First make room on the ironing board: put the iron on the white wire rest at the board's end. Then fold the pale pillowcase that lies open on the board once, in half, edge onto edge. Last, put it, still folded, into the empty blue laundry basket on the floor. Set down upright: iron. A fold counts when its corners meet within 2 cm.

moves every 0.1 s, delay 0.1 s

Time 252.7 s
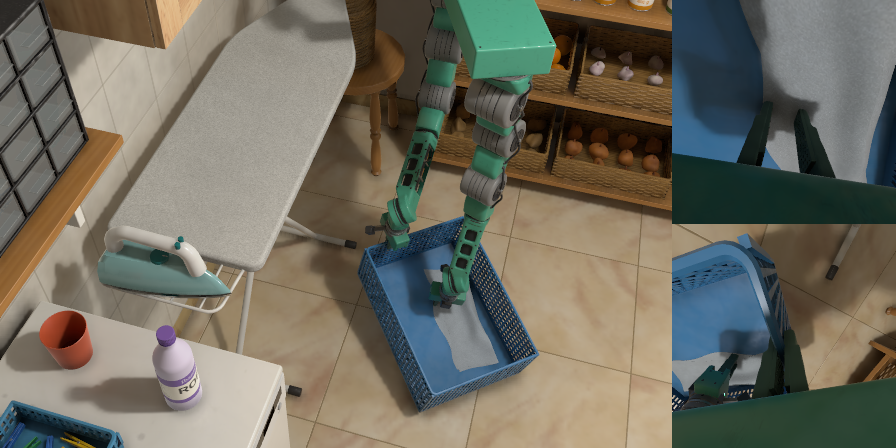C550 R538990642490596524462474588005e572887707 L584999621493595529598511486029e597886614

L501502501500500500500
L500502501500500500508
L499501501
L498501502
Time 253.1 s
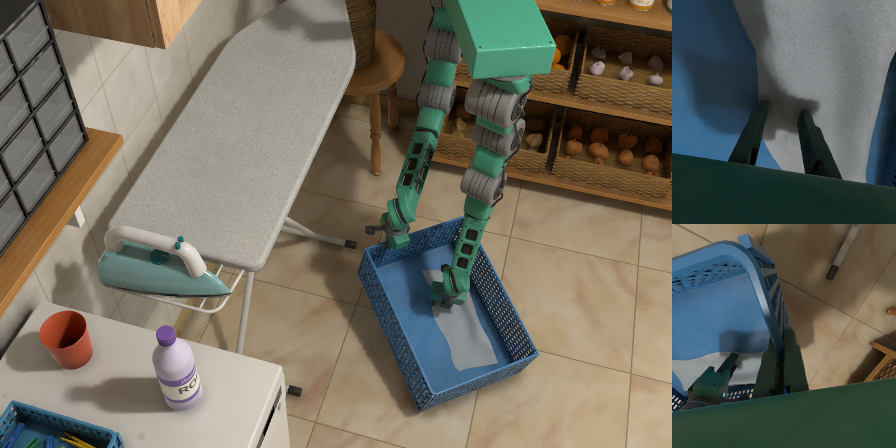C550 R538990642490597524462474589005e573887707 L584999621492595529598512486037e597886615

L498501502
L498500502501500500500
hold
L499501502
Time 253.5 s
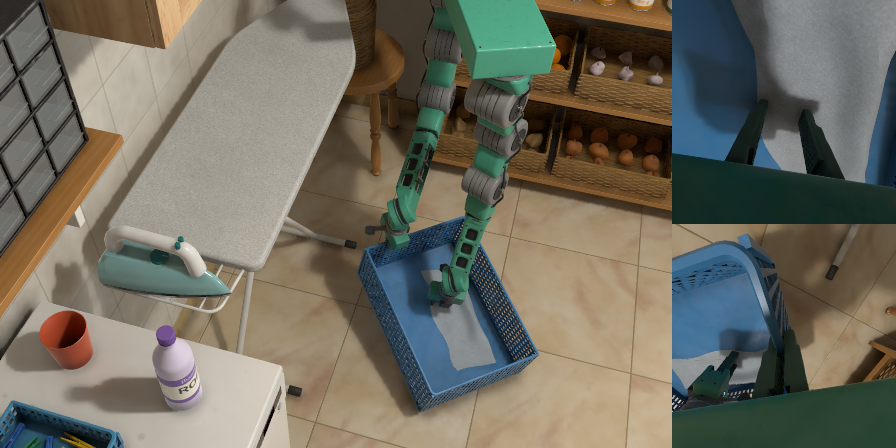C550 R538990642490596524462474588005e572887707 L583999621492595529598513487041e598886615

hold
hold
L500500501
L501499500500500499493
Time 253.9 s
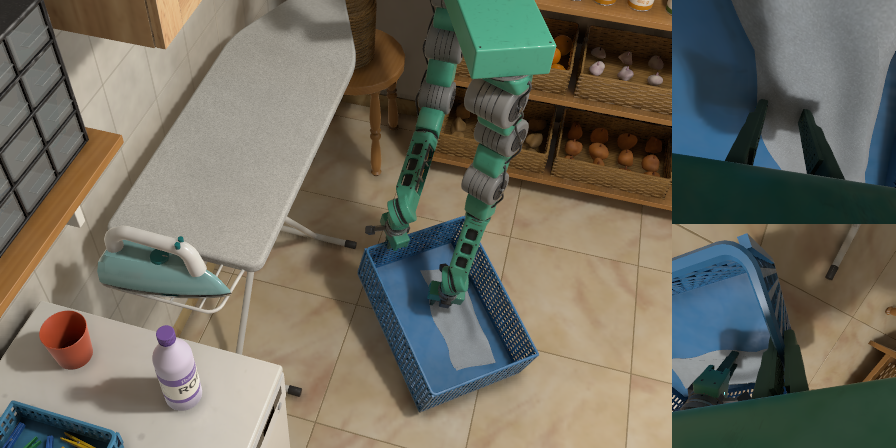C550 R538990642490596524462474588005e572887707 L582999621492595529598513487041e598886615

L500497500500499499500
L500494501501498499490
L499493503502494499500
L497494506502491498485
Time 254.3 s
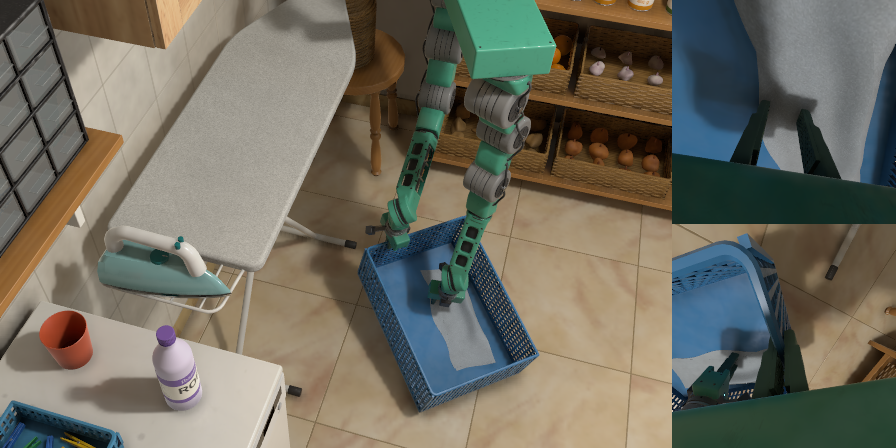C550 R538990641489596524462473588005e572887706 L583999621492595529599512488036e599885616

L495496509503488496500
L495497510504486495487
L494497511504484495500
L494496512504484496500
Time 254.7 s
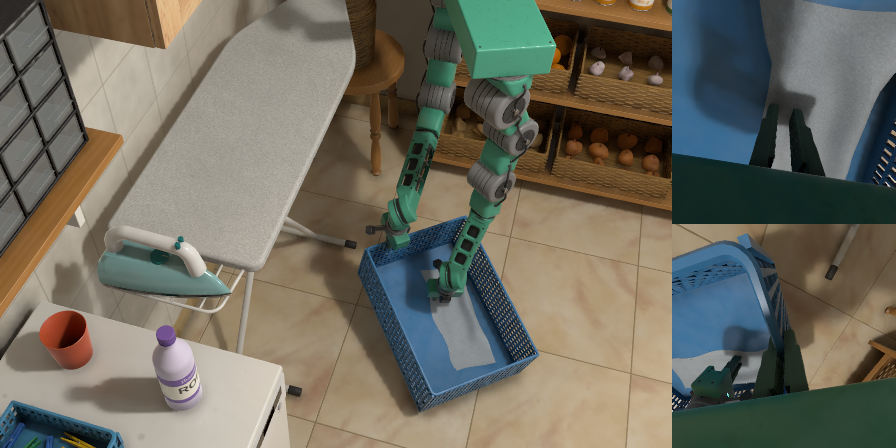C550 R539990642489596524462473588005e572887706 L581999625492594533600506508014e602884616

L495497511503486496500
L495498510503488497500
L496498507502492498500
L497499504501495499500
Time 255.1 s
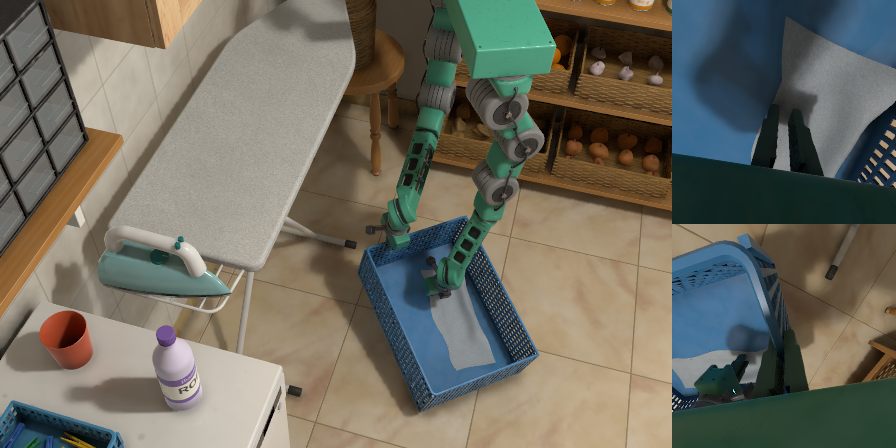C550 R539990642489596524462473588005e572887706 L579999629491593535596499527014e604883613

L499499502501497499500
hold
hold
hold
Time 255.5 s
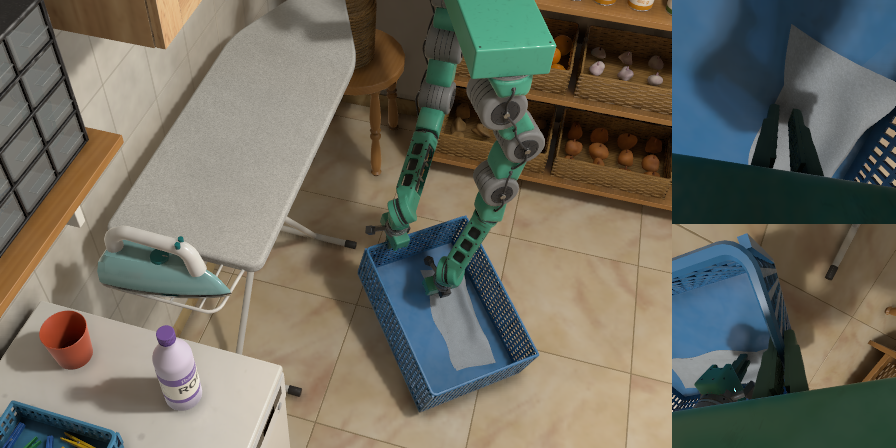C550 R539990642489596524462473588005e572887706 L578999630490593535595498531014e605883612

L499500502501498500500
L499501504501496500500
L499501506502494499500
L499501508503492498500
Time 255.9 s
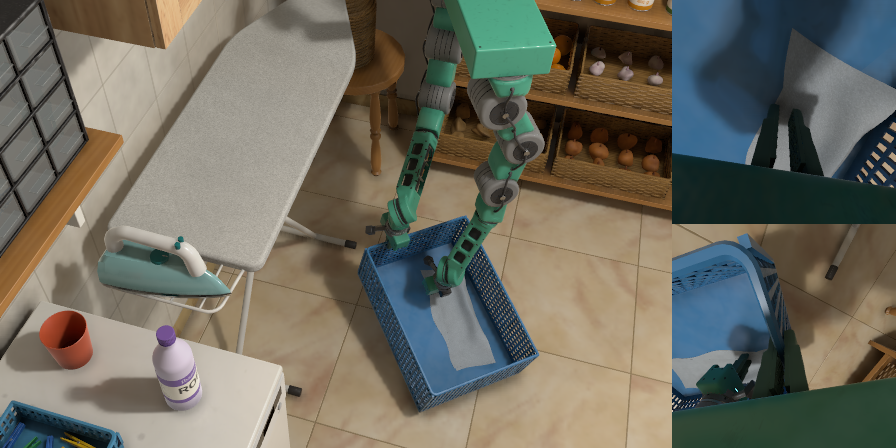C550 R539990642489596524462473588005e572887706 L578999631489593536594497535014e605883612

L497502509503492499500
L499504508502494499500
L499504505501496500500
L499504502
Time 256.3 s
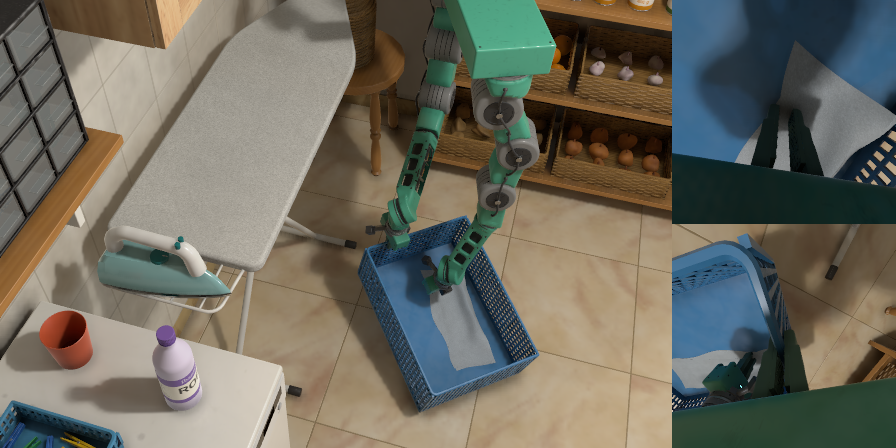C550 R539990642489596524462473588005e572887706 L577999634487592538590494544014e605885609

L500503501
L500502501500500500507
hold
hold
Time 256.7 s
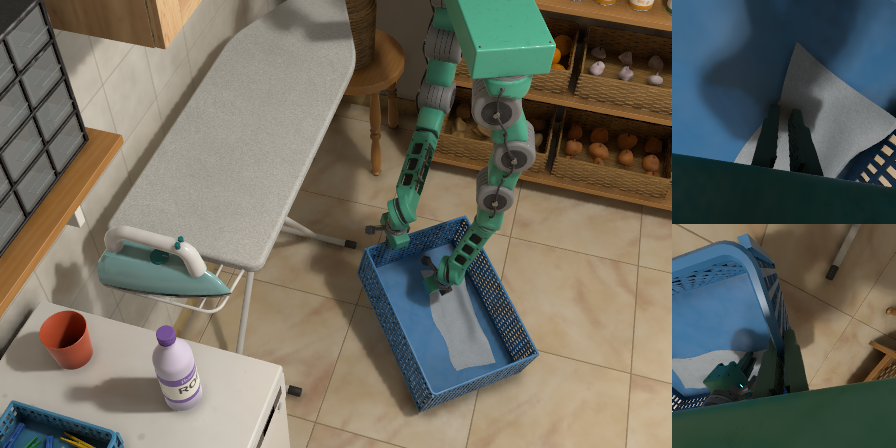C550 R538990642489597524462474589005e573887707 L577999634486592538589495545014e604886608

hold
hold
L500502501
L499502501500500499508
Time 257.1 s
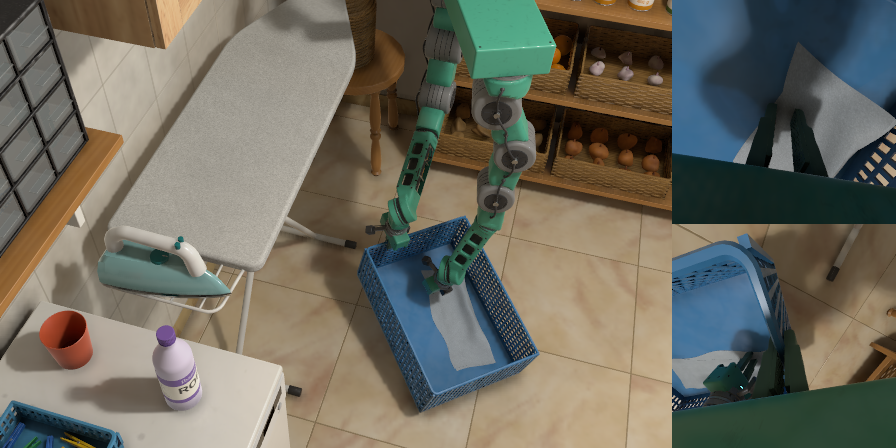C550 R538990642489597523461474589005e573887707 L578999634486592538589495545019e605885608

L497501500500500500500
L495501499500500501511
L495501499
L494501499
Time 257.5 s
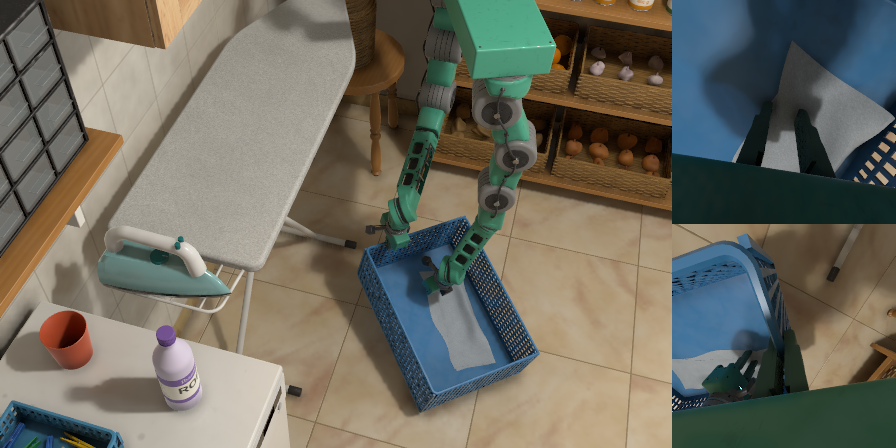C550 R538990642488597523461475589005e573887708 L577999634486592537589496545032e605885608

L494500499
L494500499
L496501499
hold
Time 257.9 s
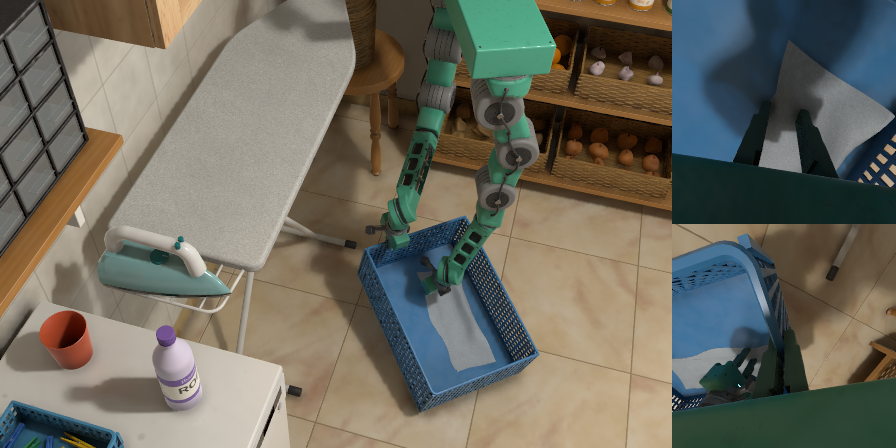C550 R538990642489597524461474589005e573887707 L576999633485592537589496545033e604885609

hold
hold
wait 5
L499502501500500501500
L499503501499500502507
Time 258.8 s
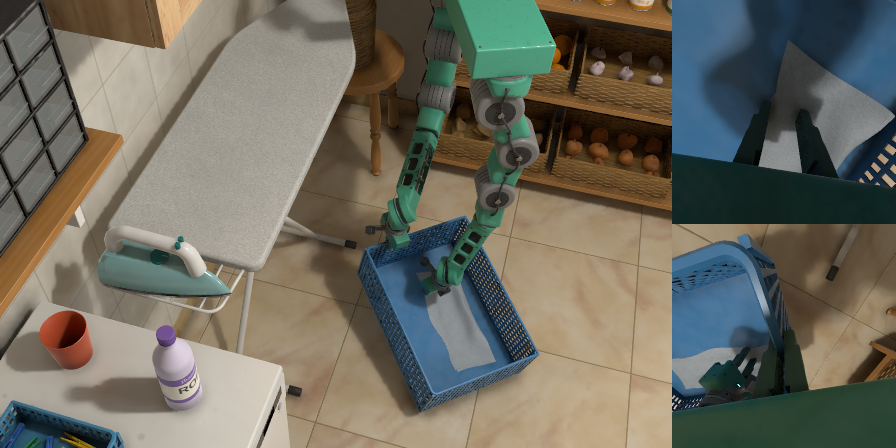C550 R538990642489597524461474589005e573887707 L575999633485592537589496545033e604885610

hold
hold
hold
hold
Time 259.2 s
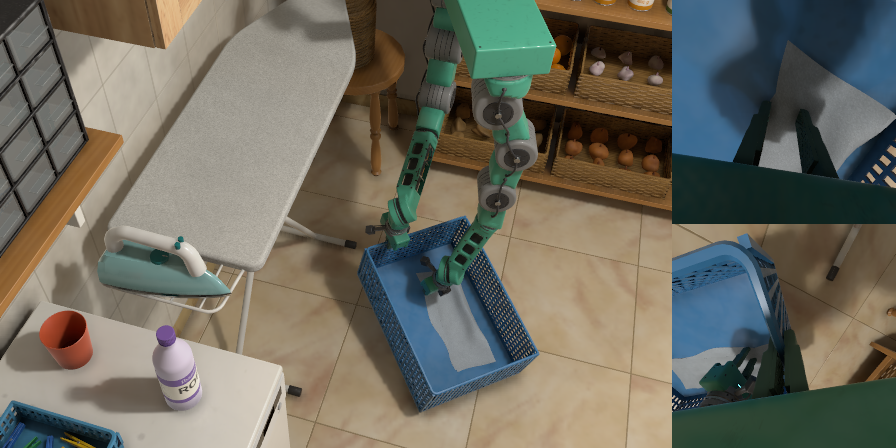C550 R538990642489597523461474589005e573887707 L575999633484592536589498546033e605885609

hold
L498502501501500500508
L497501500
L496501500500500500511
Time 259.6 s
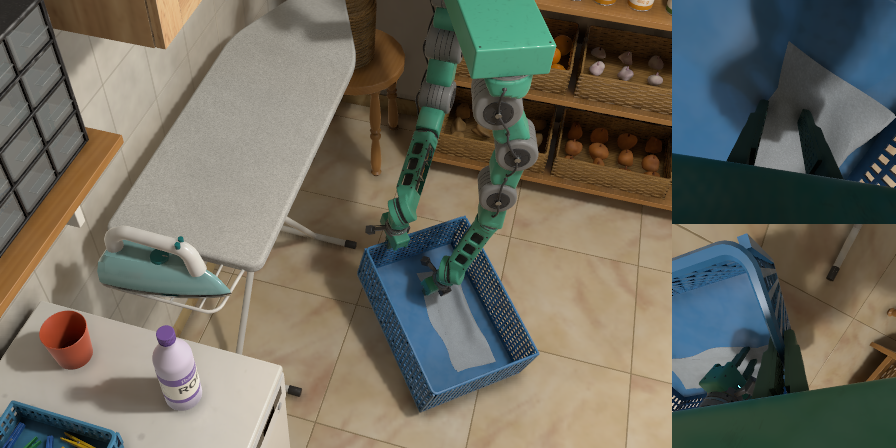C550 R538991642489597523461474589005e573887708 L576999633484592536589498546039e606885609

L494502499
L493502499
L493501499
L495501499
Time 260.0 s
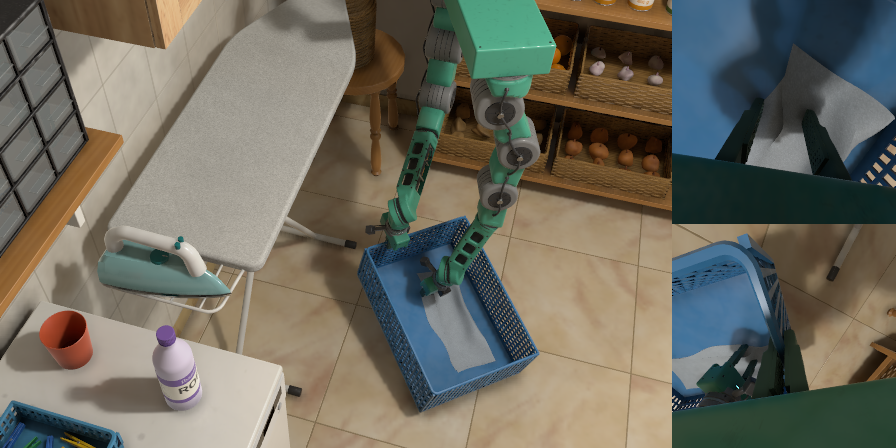C550 R538991642489597523461474589005e573887707 L575999632483592536589498546050e605885610

L496501500
hold
hold
hold
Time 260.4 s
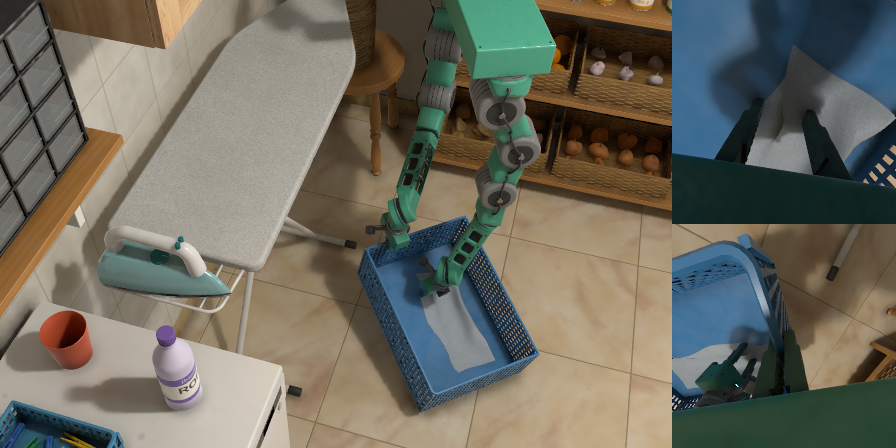C550 R538990642489597523461474589005e573887707 L574999632483592536589498546051e605885610

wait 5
L498502501501501500507
hold
hold
hold
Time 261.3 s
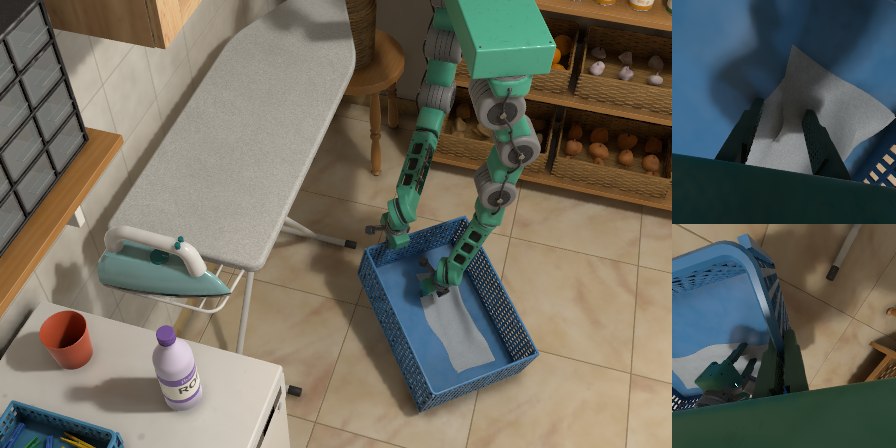C550 R538990642489597524461474589005e573887707 L574999631484592536589498546051e604885611

hold
hold
L496502500
L495502500
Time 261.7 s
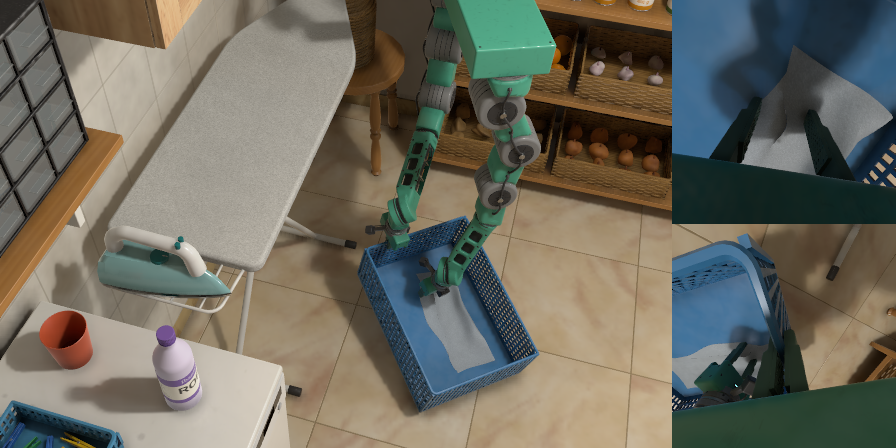C550 R538990642489597523461474589005e573887707 L574999631483592536589498546056e605885611

L495502500
hold
L497501500
L498500500
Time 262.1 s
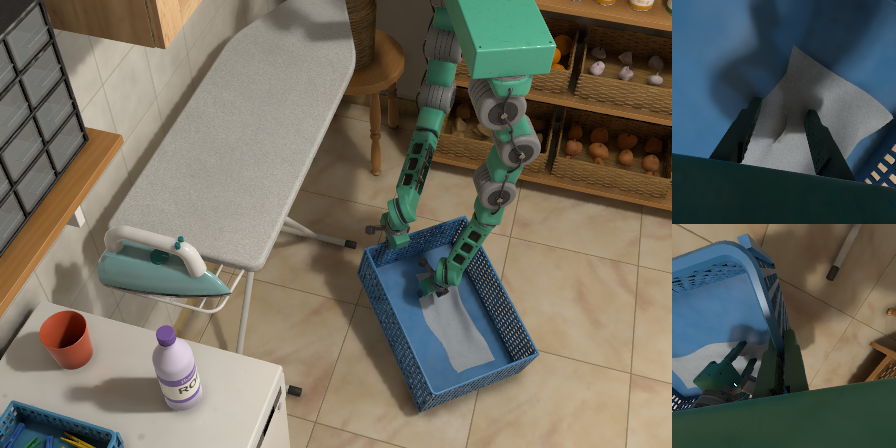C550 R538990642489597523461474589005e573887707 L573999631483592536589498546056e604885611

L499499500
L499497500
L500493500
L501490501
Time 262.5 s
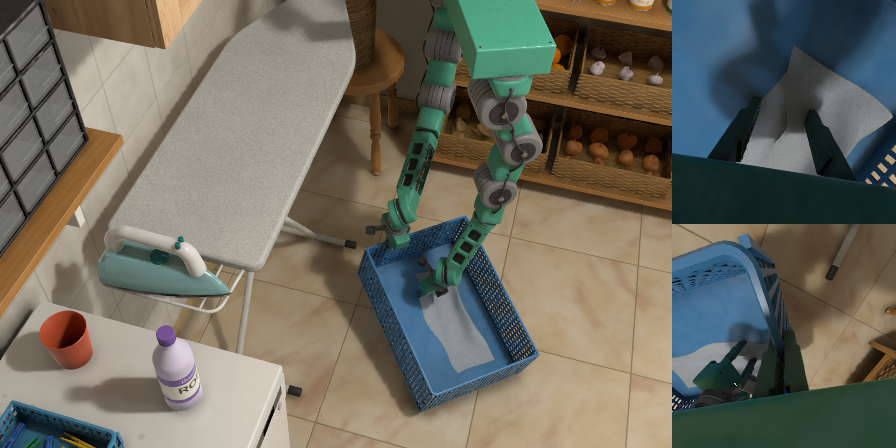C550 R539990642489596524462474588005e572887706 L573999631484592537589498546057e604884611

L502489502
L501488503
L500490502
L500493501
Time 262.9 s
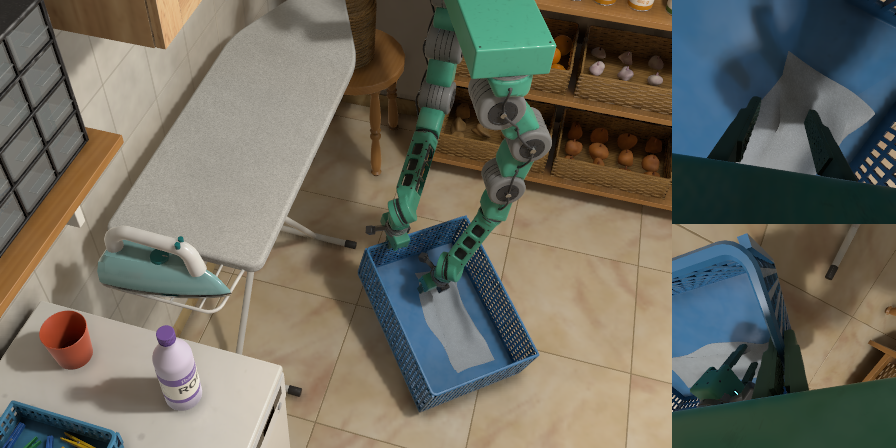C550 R539990642489596524462473588005e572887706 L573999632484592537589497545058e609881611

L499496501
hold
hold
hold
hold
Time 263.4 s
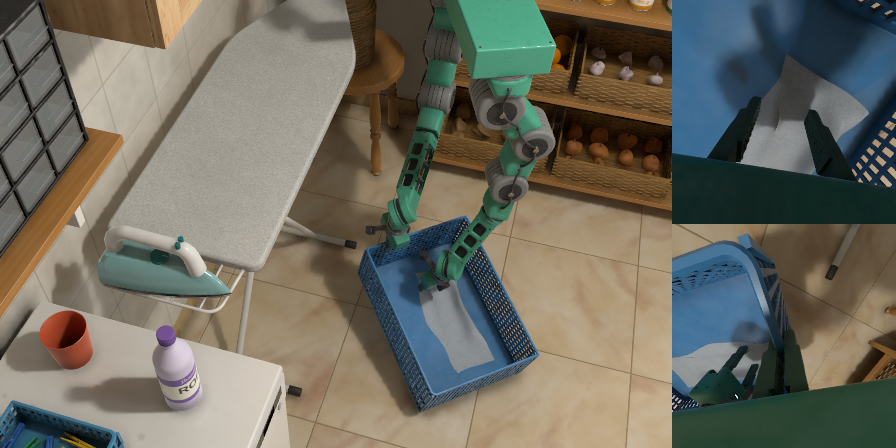C550 R539990642489596524462473588005e572887706 L573999632484592537589497545058e611879611

hold
L499500501
hold
hold
hold
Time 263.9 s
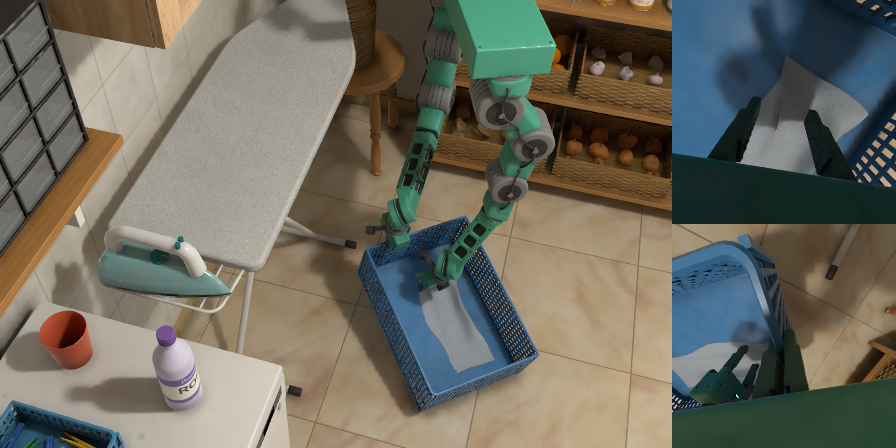C550 R539990642489596524462473588005e572887706 L573999632484592537589497546058e611879611

L500500499499502501500
L500500498498504501500
L500501497497508502500
L500502496496511504500
L500503495495515505500
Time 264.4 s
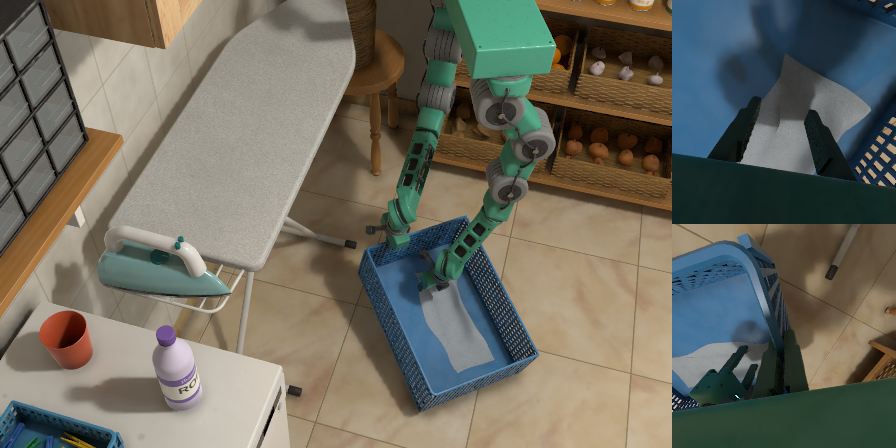C550 R539990642489596524462473588005e572887706 L573999632485592536592500540058e611879610

L501503494495517505505
L500502494495517505500
L501502494494517505500
L501503494494517506500
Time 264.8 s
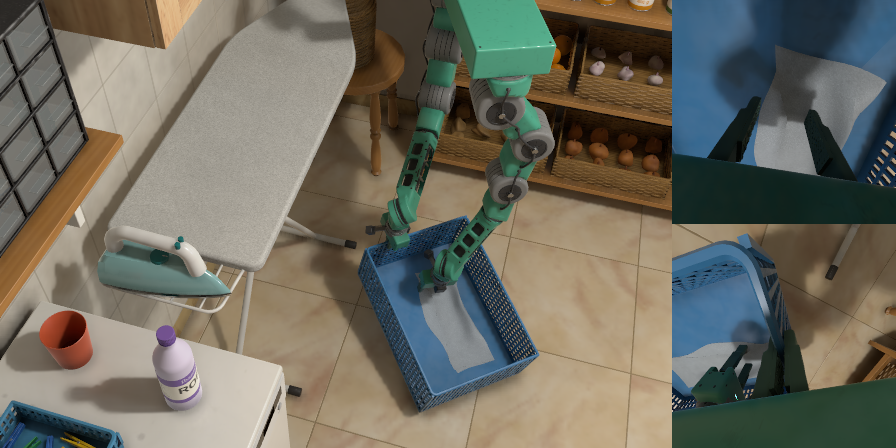C550 R539990642489596524462473588005e572887706 L574999629485593533598508520058e611879611

L501503494494517506500
L500502494494517505500
L500502493494518505500
L500503494495517506500
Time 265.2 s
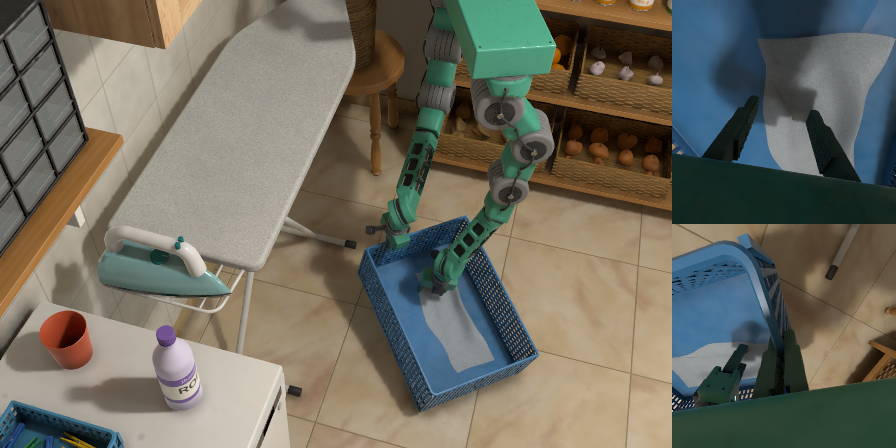C550 R539990642489596524462473588005e572887706 L574999627486595527598517490063e612880609

L500503494494517506505
L500502494494517505500
L500502494494518505500
L499502493494517506500
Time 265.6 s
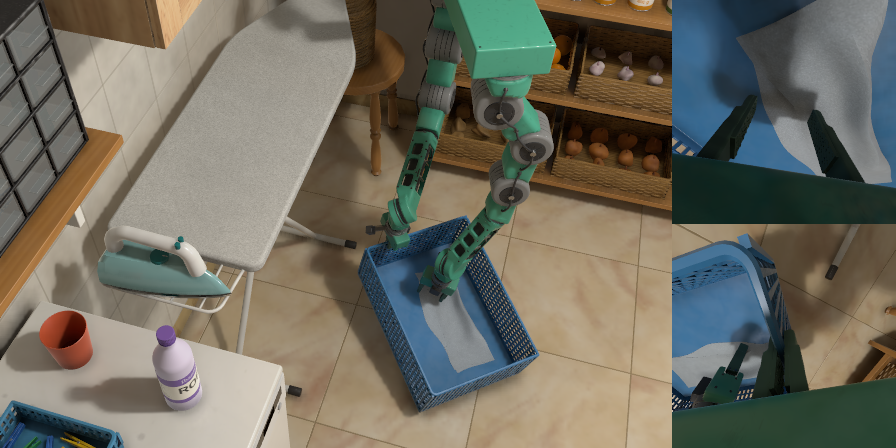C550 R539990642489596524462473588005e572887706 L574999625485596523592523467068e613880609

L500502494495517506500
L500503494495517506500
L499503494494517505503
L499502494494517505500
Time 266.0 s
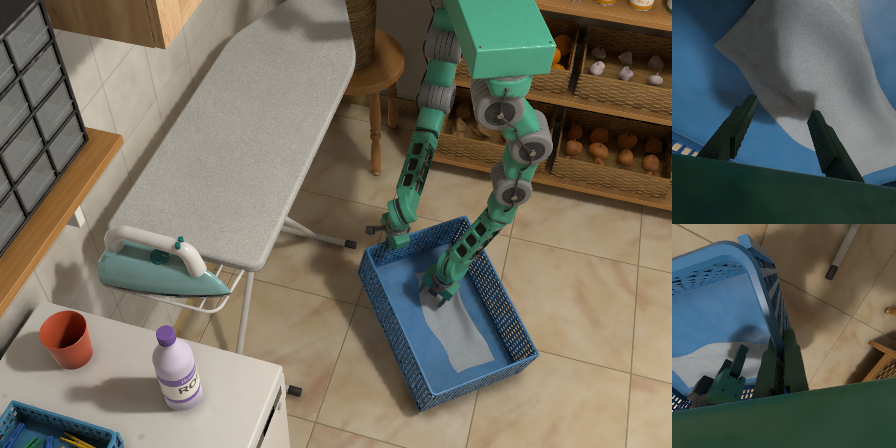C550 R539990642489596524462473588005e572887706 L574999622482596520576526441068e614881610

L499502494495516505500
L500504496496513504500
L499505498497509503500
L499507499498505502500
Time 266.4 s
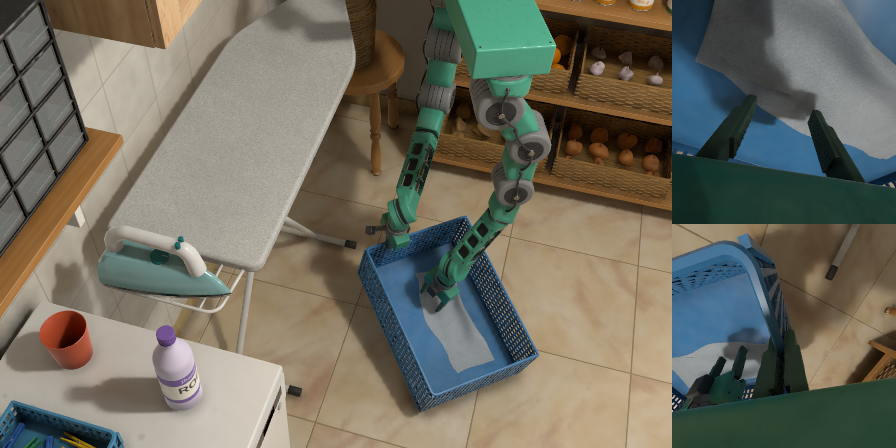C550 R539990641489596524462473588005e572887706 L574999620480597516558525423070e615882610

L499508500499503501500
L499507501
L499506502
L499505502
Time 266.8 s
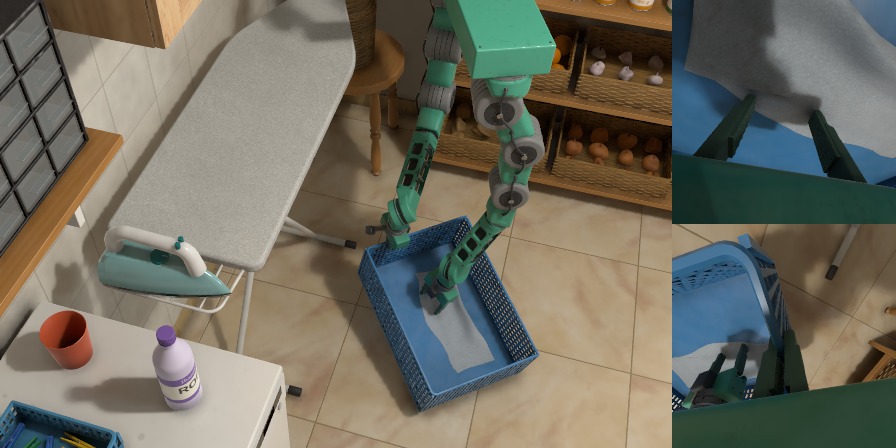C550 R539990642489596524462473588005e572887706 L574999620479596516554525419071e613884609

L500504501500500500506
hold
hold
hold
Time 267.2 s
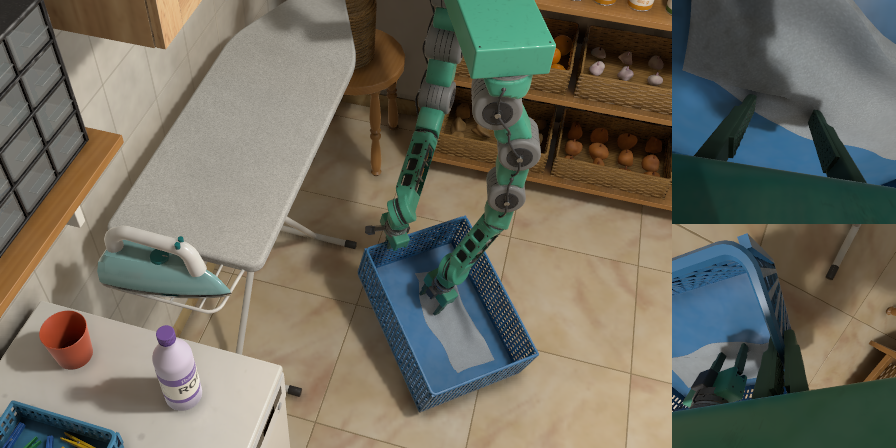C550 R538990642490597524462474589005e572887707 L574999620479596516553525419070e611885608

hold
hold
L500502501500499500509
hold
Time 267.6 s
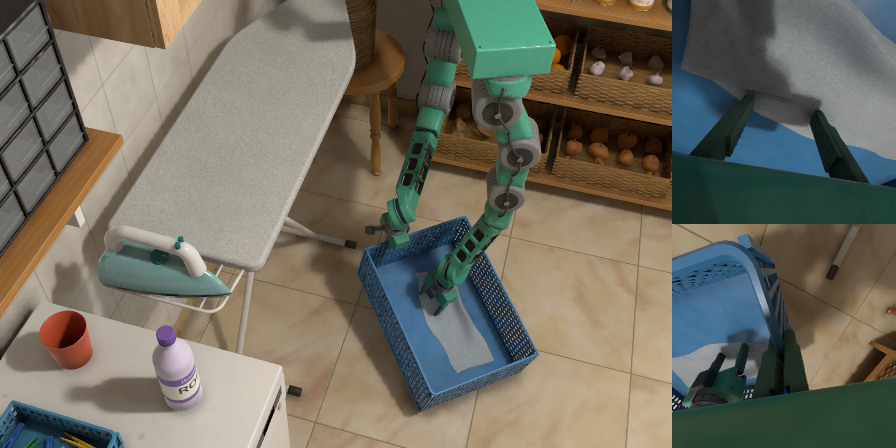C550 R538991642490597524462474589005e573887707 L574999620479597516553525419074e611885608

L500501501
L499501501500500501500
hold
hold
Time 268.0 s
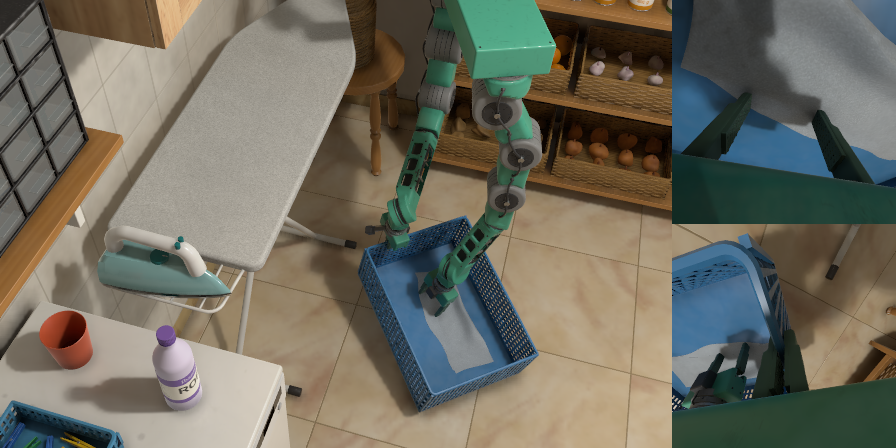C550 R538990642490596524462474589005e573887707 L574999620479596516554525419081e612884608

L500500500
R499497498 L500497500
R499500500499500501500 L500494499
R498505503498500501500 L499490497
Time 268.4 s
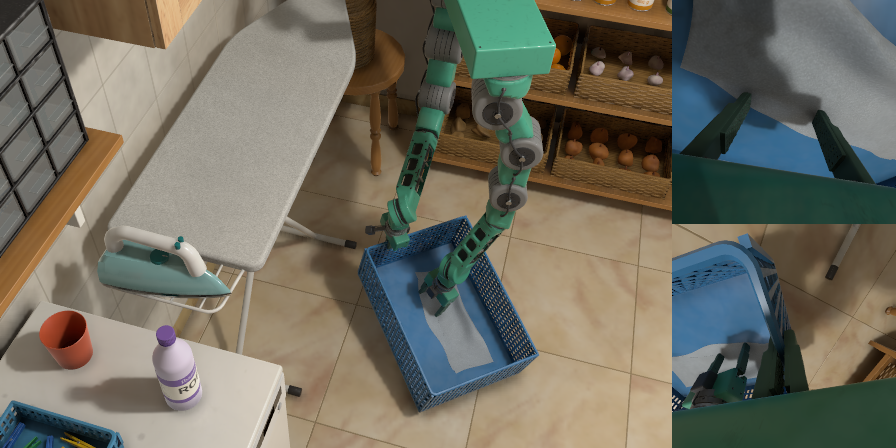C550 R538990642489596524462473588005e572887706 L574999620479596516554525419083e613884608

R497511507497500500500 L497485496
R496517510496500499500 L496483494e516490522
R495522513495501499500 L493482493e513491523
R494525513494500499500 L491482493e509491520
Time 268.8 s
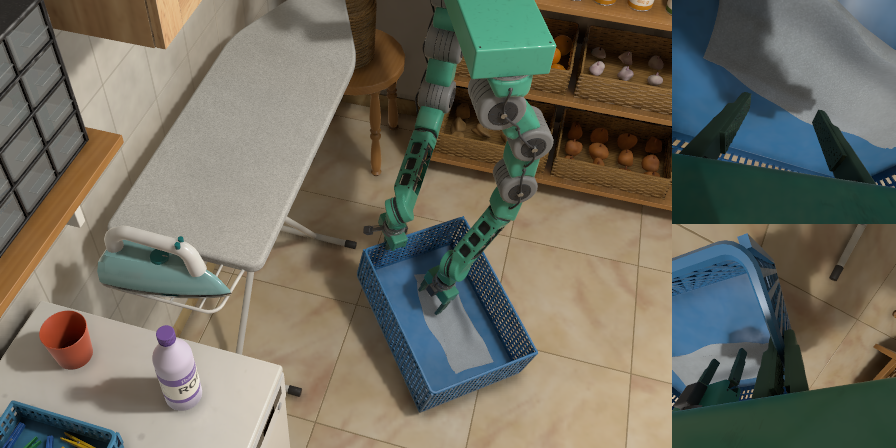C550 R537995644491598520461478589005e572887709 L573999618479596516554525419083e618880614

R494527513494500499500 L490481492e506491516
R494528512494500498500 L489481491e505491513
R494528512494500498500 L489482492e504492510
R495526510494500499500e498500501 L491485493e505494508
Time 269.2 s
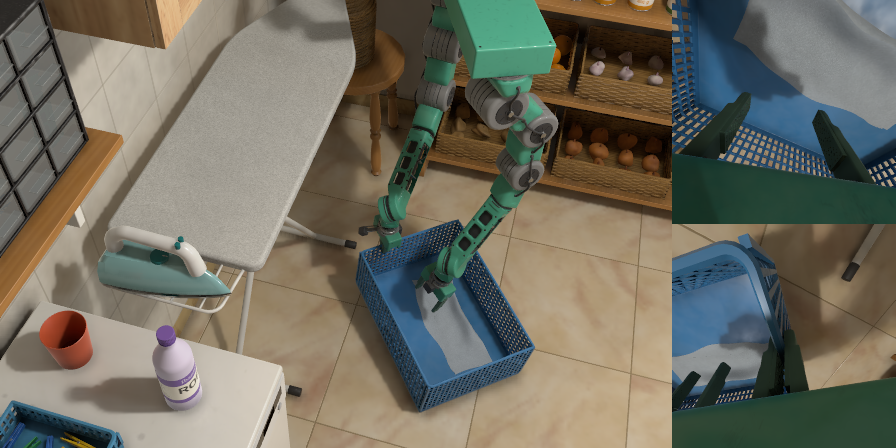C550 R535999649494599512460487591005e572887711 L570999615478596516554525419083e621876622

R496522509495500499500e491497493 L494488495
R497518507496501499500e490496491 L495491496
R497513504497500500500e491497492 L497494498
R497509503498500500500e493500494 L497497498
